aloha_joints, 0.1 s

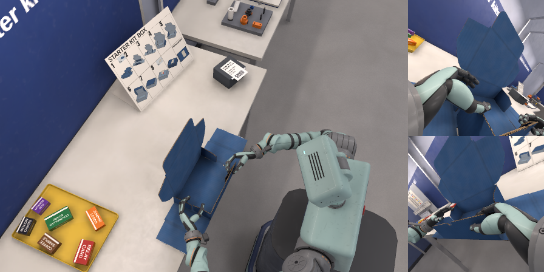R joints 10 40 -13 133 71 -39 74, 427 -89 855, 0 98 -21, 100 -1 -4, 9, tips 13 44 103, 18 66 105, 3 65 105. L joints 65 74 -77 112 67 27 74, 523 101 879, -6 -99 -11, -99 7 -9, 47, tips 14 -10 105, 18 -69 105, 3 -70 105. Torso joints 143. Base. Camera 321 509 2137, 19 -47 -86, -92 -38 0
[1.137, 1.287, -1.339, 1.958, 1.164, 0.465, 1.287, 0.59, 0.014, -0.010, 0.105, 0.018, -0.069, 0.105, 0.003, -0.070, 0.105, 0.175, 0.693, -0.232, 2.322, 1.242, -0.684, 1.284, 0.11, 0.013, 0.044, 0.103, 0.018, 0.066, 0.105, 0.003, 0.065, 0.105, 0.143, 0.000, 0.000, 0.000]

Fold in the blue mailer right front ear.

[1.137, 1.282, -1.347, 1.950, 1.159, 0.467, 1.300, 0.62, 0.009, -0.008, 0.104, 0.018, -0.069, 0.105, 0.000, -0.072, 0.105, 0.179, 0.692, -0.232, 2.321, 1.242, -0.686, 1.287, 0.41, 0.013, 0.023, 0.104, 0.018, 0.078, 0.105, 0.003, 0.076, 0.105, 0.143, 0.000, 0.000, 0.000]
